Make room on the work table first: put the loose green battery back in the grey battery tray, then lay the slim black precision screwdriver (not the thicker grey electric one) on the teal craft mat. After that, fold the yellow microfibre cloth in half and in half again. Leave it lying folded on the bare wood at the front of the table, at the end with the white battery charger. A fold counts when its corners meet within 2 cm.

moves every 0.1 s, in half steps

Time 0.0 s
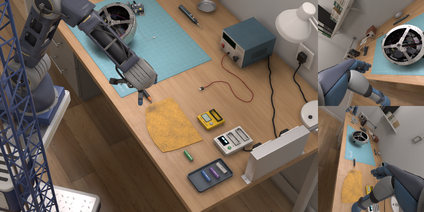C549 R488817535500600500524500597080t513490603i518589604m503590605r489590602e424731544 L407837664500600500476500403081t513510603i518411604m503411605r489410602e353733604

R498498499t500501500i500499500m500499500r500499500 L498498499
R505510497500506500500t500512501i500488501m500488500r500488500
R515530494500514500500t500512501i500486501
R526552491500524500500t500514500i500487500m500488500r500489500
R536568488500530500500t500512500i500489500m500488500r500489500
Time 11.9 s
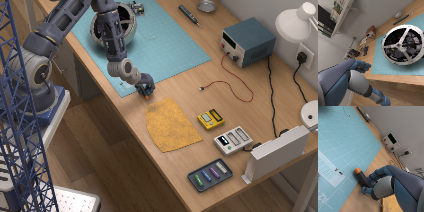C549 R486893609500600500588500548015t513525604i518553605m503553605r489550602e440777623 L407837664500600500476500403081t513510603i518411604m503411605r489410602e353733604

R470480554500498500500r500499500e439488532
R466484565500494500500e428492539
R461484577500486500500m500498499e434488528
R460482584501478498500e445480516
R461484587500474500500e445484516
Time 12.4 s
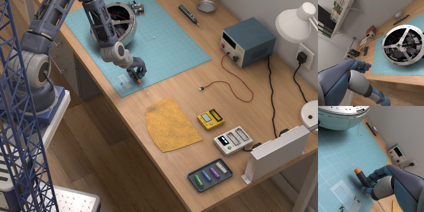C549 R476889629500600500581500559014t513525604i518552605m503552605r489550602e424772630 L407837664500600500476500403081t513510603i518411604m503411605r489410602e353733603

R463486584500476500500
R470486569500480500500
R478488547500486500500
R488494524
hold
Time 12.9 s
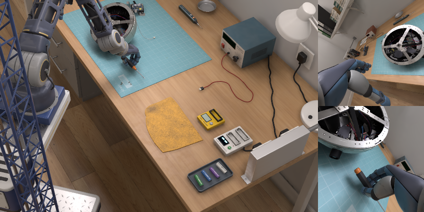C549 R470887642500600499573500569014t513525604i518552605m503552605r489550602e414770633 L407837664500600500476500403081t513510603i518411604m503411605r489410602e353733603

hold
hold
Rt498507498
hold
hold
hold
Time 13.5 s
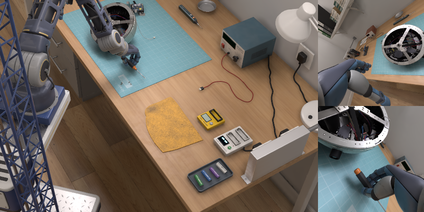C549 R470887642500600500573500569014t512525604i518552605m503552605r489551603e414770633 L407837664500600500476500403081t513510603i518411604m503411605r489410602e353733603

R501512498
R501526498e516520506
R500530497500498500500e522524505
R500526497t500506498i500497499e520520504
R498516499t500502500i500499500m500499500e510514503
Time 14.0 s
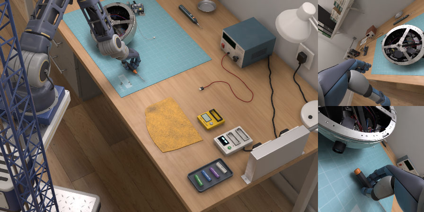C549 R471893642500600499572500569015t512525604i518552605m503552605r489551603e418775634 L407837664500600500476500403081t513510603i518411604m503411605r489410602e353733603

Rt500499500i500501500m500501500r500501500e502504501
Rt500497500i500503500m500504500r500504500
Rt500496500i500505500m500506500r500505500
Rt500496500r500505500
Rt500498500i500504500r500506500
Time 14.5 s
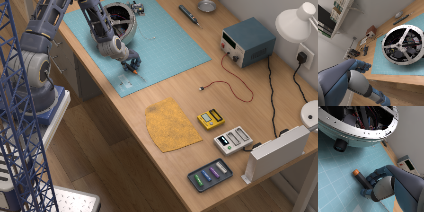C549 R471894642500600500572500569024t512520605i518557606m503558605r489555602e418775634 L407837664500600500476500403081t513510603i518411604m503411605r489410602e353733603

Rr500504500
R498494499
R500474497e490482494
R502452491t500498500i500502500m500503500r500502500e481466489
R509438471501504498500
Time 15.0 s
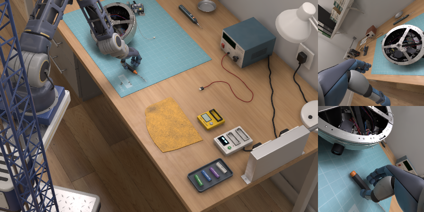C549 R471889641500600500572500569027t512519604i518559606m503559605r489560602e416771633 L407837664500600500476500403081t513510603i518411604m503411605r489410602e353733603

R514438446500508500500
R520460423500510500500
R528484408500512500500e544488472
R529496401500512500500
R529498401502512501500
